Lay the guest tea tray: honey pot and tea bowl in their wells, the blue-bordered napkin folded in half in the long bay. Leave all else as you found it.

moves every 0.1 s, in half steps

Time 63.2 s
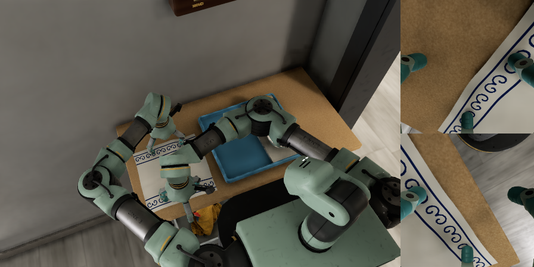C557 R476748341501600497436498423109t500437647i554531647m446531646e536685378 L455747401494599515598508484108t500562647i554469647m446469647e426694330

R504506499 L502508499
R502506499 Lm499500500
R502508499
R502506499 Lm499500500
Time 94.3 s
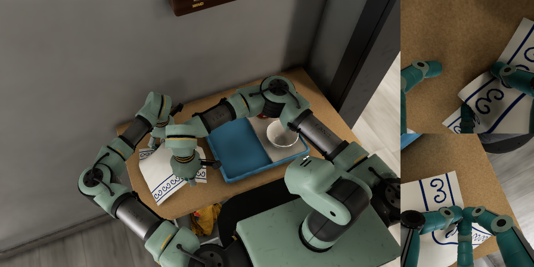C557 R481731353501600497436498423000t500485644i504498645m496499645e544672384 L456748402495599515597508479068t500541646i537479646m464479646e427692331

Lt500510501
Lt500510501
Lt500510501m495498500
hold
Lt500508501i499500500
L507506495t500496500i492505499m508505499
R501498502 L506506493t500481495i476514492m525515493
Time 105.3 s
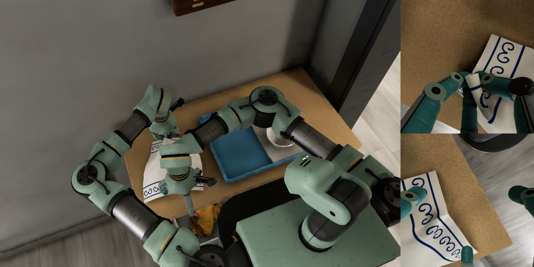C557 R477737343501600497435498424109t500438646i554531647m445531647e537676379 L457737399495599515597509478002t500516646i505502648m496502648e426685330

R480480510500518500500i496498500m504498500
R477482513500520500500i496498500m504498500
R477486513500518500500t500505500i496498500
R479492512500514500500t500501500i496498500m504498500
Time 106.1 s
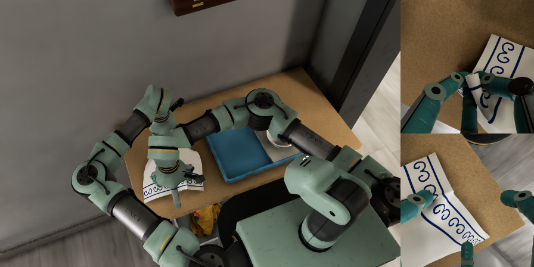C557 R470735347501600497425499434091t500446646i546526647m454527647e534675376 L457737399495599515597509478002t500516646i505502648m496502648e426685330

R496526506i496498500m504498500
R499526503t500504500i497498500m504497500
R501528502t500505500i497498500m504498500
R501530502t500505500
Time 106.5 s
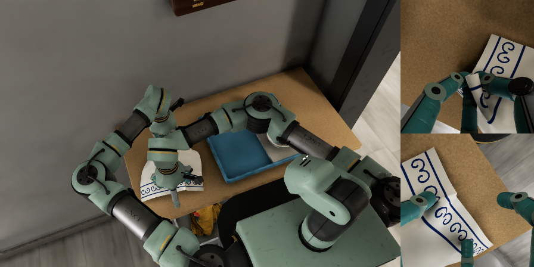C557 R469740348501600497425499434082t500450646i542524647m458524647e534678375 L457737399495599515597509478002t500516646i505502648m496502648e426685330

R503530501t500506500i492495499m508496499
R503524501t500517497i478487494m522487494
R504518499t500524495i470482490m530482490
Rt500497501i506504501m494503501
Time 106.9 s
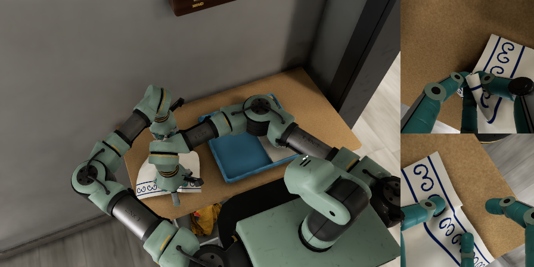C557 R469744348501600497425499434043t500466644i524514643m477514643e534681376 L457737399495599515597509478002t500516646i505502648m496502648e426685330

R502502499
R502496499
R502494499m490506501
hold
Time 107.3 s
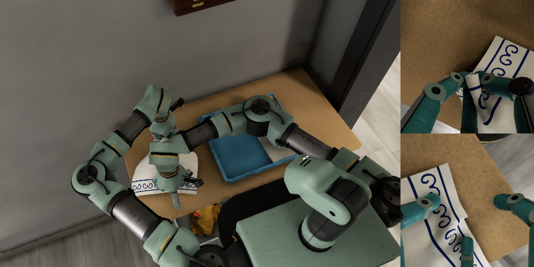C557 R468745348501600497425499434073t500455647i538522647m462522647e534681375 L457737399495599515597509478002t500516646i505502648m496502648e426685330

hold
Ri501500500
hold
R504498499
R504502499499500503500
R504504499498500505500
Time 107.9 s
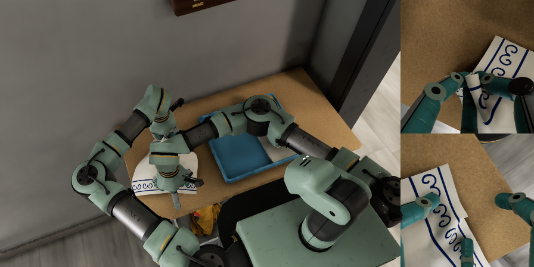C557 R469745348500600497425498433076t500454647i540523647m460523647e534681376 L457737399495599515597509478002t500516646i505502648m496502648e426685330

R504508500497500508500
R504508500497502510500
R504510500497502510500
R504508499
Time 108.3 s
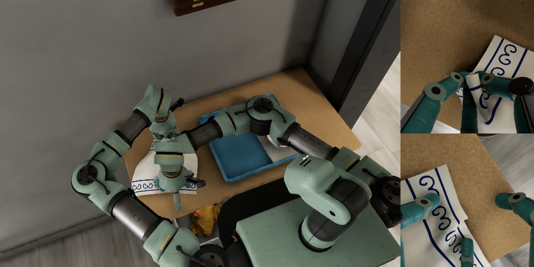C557 R469747348495600495425493434076t500454647i540523647m460523647e536684378 L457737399495599515597509478002t500516646i505502648m496502648e426685330

R504504499498500505500
hold
hold
hold
R502498499
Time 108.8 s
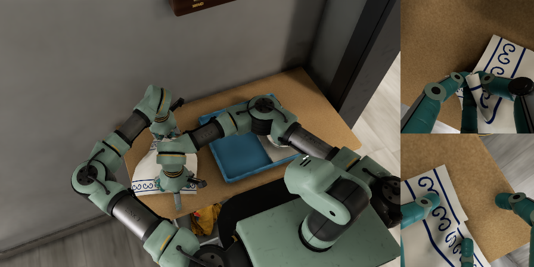C557 R469747348494600494425491434076t500454647i540523647m460523647e537685379 L457737399495599515597509478002t500516646i505502648m496502648e426685330

R502500499
R502502499
R504502499
R504502499
R504504499
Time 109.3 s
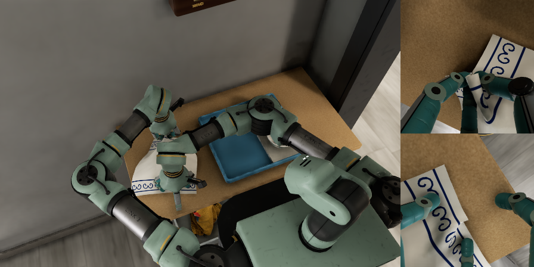C557 R469748348494600494425492434076t500454647i540523647m460523647e537686379 L457737399495599515597509478002t500516646i505502648m496502648e426685330

Rt500499499
R502502499500500500500
R502500499t500498500
hold
R504500499
hold
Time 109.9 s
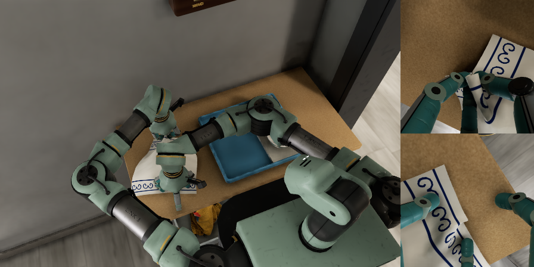C557 R469748348494600495425492434076t500454646i540523647m460523647e537686379 L457737399495599515597509478002t500516646i505502648m496502648e426685330

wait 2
R506500500500498500500t500495501i503502500m497502500
R510500498t500493501i504502500m496502500
R514500497500496500500t500490501i505503500m495503500
R516502498500496500500i502502500m497501500
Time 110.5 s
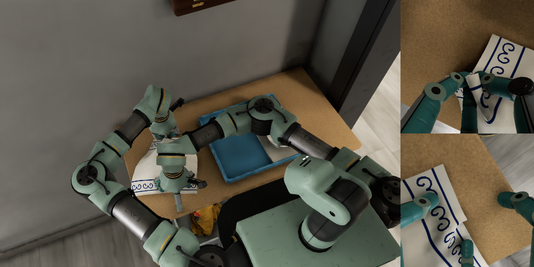C557 R469748348495600495426493433083t500452647i543525647m457525647e537685379 L457737399495599515597509478002t500516646i505502648m496502648e426685330

R516502498500494500500t500486500i505503500m495503500
R514502499i503502500m497502500
R514500499498494501500t500483499i506503500m494504500
R514500499m496502500
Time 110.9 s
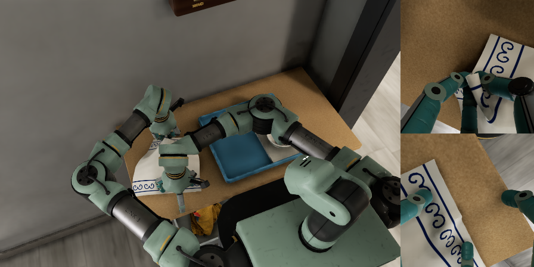C557 R471748348495600495428493430095t500443647i547528647m453528647e538685380 L457737399495599515597509478002t500516646i505502648m496502648e426685330

R516500498498494501500t500484498i506503500m493504500
R516500498m496502500
R516500496500494500500t500488498i506504500m494503500
R514500497t500495499i503502500m497502500
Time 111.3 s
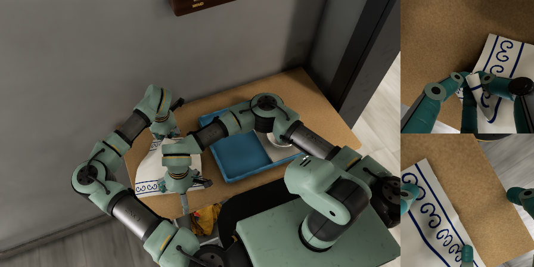C557 R473748348495600495430493429112t500429645i553530647m447531647e539685381 L457737399495599515597509478002t500516646i505502648m496502648e426685330

R513500495500494500500t500493499i506504500m494503500
R514498497500494500500t500498500i503502500m497502500
R516498496t500494499i506504500m494504500
R516498496501494502500t500498500i504502500m496502500
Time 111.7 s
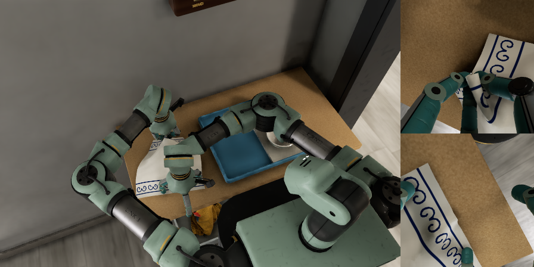C557 R475748347496600495433493426124t500424645i558534647m442534647e540685382 L457737399495599515597509478002t500516646i505502648m496502648e426685330

R516498496t500494500i506503500m494504500
R514498497500494500500t500496500m497502499
R514498497500496500500t500494500i506503500m494503500
R514498497500494500500t500497500
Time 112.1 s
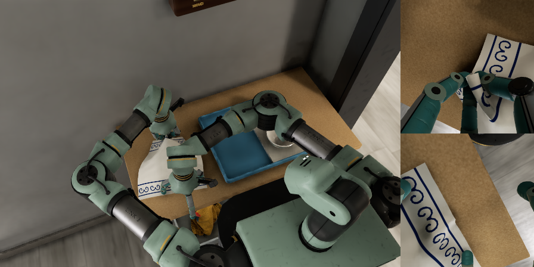C557 R477748347496600495435493424137t500419645i565537647m436537647e541685383 L457737399495599515597509478002t500516646i505502648m496502648e426685330

Rt500499501
Rt500502501
hold
Rt500502501
Rt500503501
R503498497
R502498499498504501500i501501500m499501500
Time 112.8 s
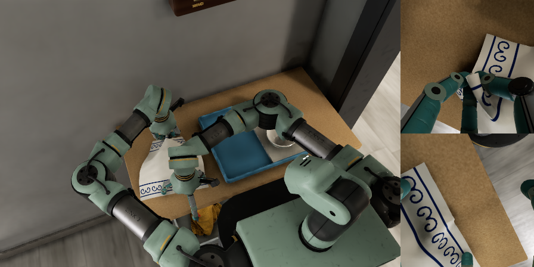C557 R478748346496600496437494423142t500419646i567539647m433539647e542684383 L457737399495599515597509478002t500516646i505502648m496502648e426685330

R500496500498506501500
R497496503496510501500t500501502i502501500m498501500
R495494504497512503500
R495494504499512503500t500501501m499501500
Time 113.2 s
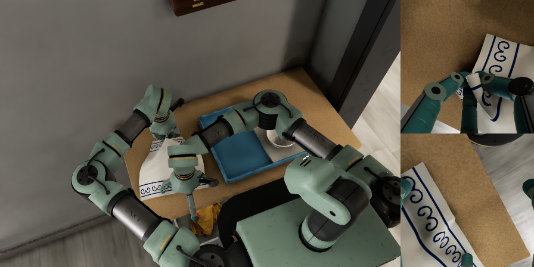C557 R477748347496600495434493425142t500420647i569540647m431540647e542685383 L457737399495599515597509478002t500516646i505502648m496502648e426685330

R495496504500512500500
R495498504499512498500i501501500m499501500
R494498502499512498500t500500501m499500500
R494498502501510497500t500499500
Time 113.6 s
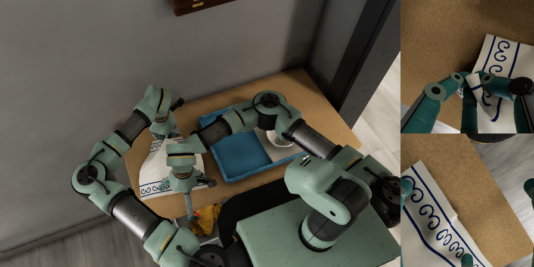C557 R476747348496600495429493430142t500420647i570541647m430541647e541685383 L457737399495599515597509478002t500516646i505502648m496502648e426685330

R497500499502506495500
R500500500503502490500
R502502499502500489500
R502498499504500488500t500499500
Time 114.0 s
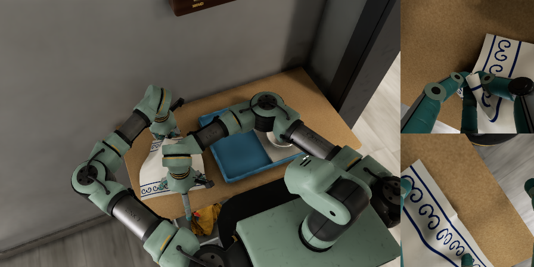C557 R475748348500600496427497432142t500419647i571541647m429541647e539684381 L457737399495599515597509478002t500516646i505502648m496502648e426685330

R500496500504500488500t500499499
R499494498504498488500
R499492498503498486500
R503492501504498488500t500505500i496497500m504498500
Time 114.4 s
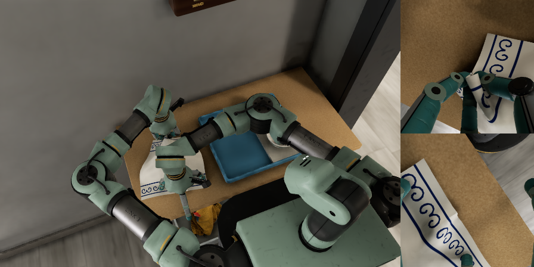C557 R475748348507600498427504432142t500418646i571541647m429540647e535682377 L457737399495599515597509478002t500516646i505502648m496502648e426685330

R504492505503496490500
R508496510502494493500t500512500i490494500m511494500
R511496511502494493500t500504501i496498501m506497502
R511498511502494493500t500512503i484491504m517490505
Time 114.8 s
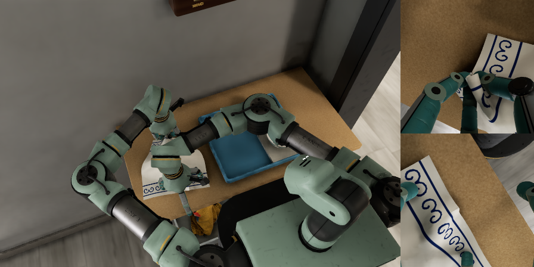C557 R476747349512599499429508430130t500428647i563536647m435538646e534680376 L457737399495599515597509478002t500516646i505502648m496502648e426685330

R511500513502492495500t500501499i497498499m505497500
R510502513500490496500t500506499i494496499m509493500
R512504515500490496500t500504498i497499497m496500499
R511504513499492498500t500507499i493496498
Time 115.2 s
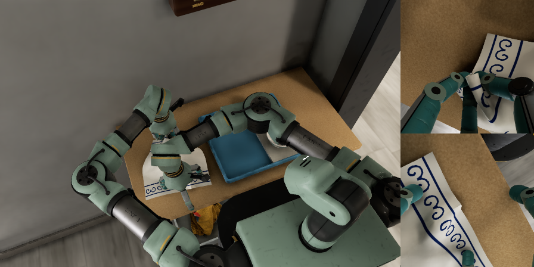C557 R477747351514599501433510426119t500434647i555532647m438538646e534678376 L457737399495599515597509478002t500516646i505502648m496502648e426685330

R510504509498496501500t500507500i498499500
R505506507498498505500t500507500i496498500
R503506503498500505500t500501501i491495500m508492502
R501506504498502505500t500514501i473484497m527481503
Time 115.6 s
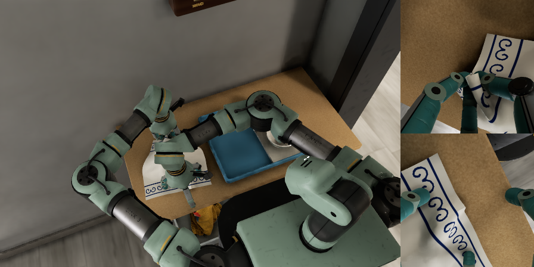C557 R478747352511599500435507424110t500442647i549529647m437540647e536679378 L458737399495599515597509478002t500516646i505502648m496502648e426685330

Rt500527497i459476488m545470497
Rt500533494i460477484m549468492
Rt500527492i472484486m544472487
Rt500528491i479488491m529483484
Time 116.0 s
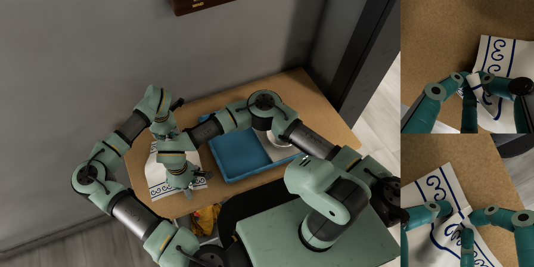C557 R477748353509600499434505425029t500470644i510506636m478513645e537680379 L457737399495599515597508478002t500516646i505502648m496502648e426685330

Rt500516496i492495502m509495495
Rt500504502i501501508m495503504
Rt500498503i504503508m491505506
Rt500499503i504503507m493504505
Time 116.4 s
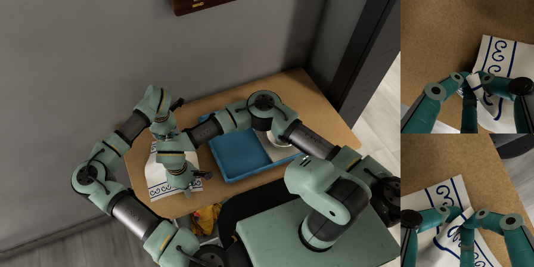C557 R477748353510600499434506425005t500484642i502501637m488507640e537680379 L457737399495599515597509478002t500516646i505502648m496502648e426685330

Rt500502503i501501505m497502504
Rt500501502i501500503m498501502
Rt500502501i499499502
Ri500500502m499500501
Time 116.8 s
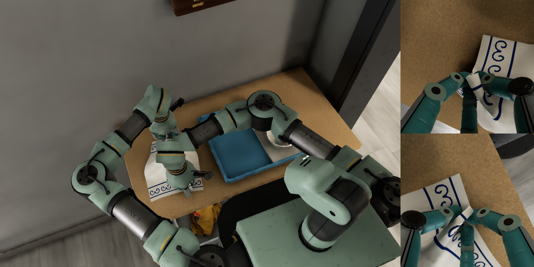C557 R477748353510600499434506425011t500485645i504503643m483510644e537680379 L457737399495599515597509478002t500516646i505502648m496502648e426685330

Ri501500501m499501501
Rt500500501i501500501m499501501
Rt500499501i502500501m499501501
R504496499499498503500t500497501i504502502m498501501
R503494497498498507500t500492501i512507502m495502501
R502494499497498510500t500487500i518511501m493504501
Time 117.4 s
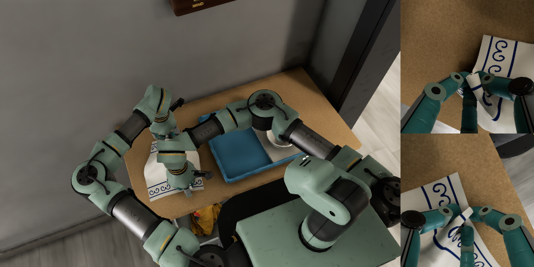C557 R478747353508600499435504424022t500480647i511506646m479512646e537680379 L457737399495599515597509478002t500516646i505502648m496502648e426685330

R501492497498500511500t500488500i518510500
R500494500496500512500
R502494499496500512500t500499500i504502500m500500501
R499494496497500510500t500493500i508504500m494504500
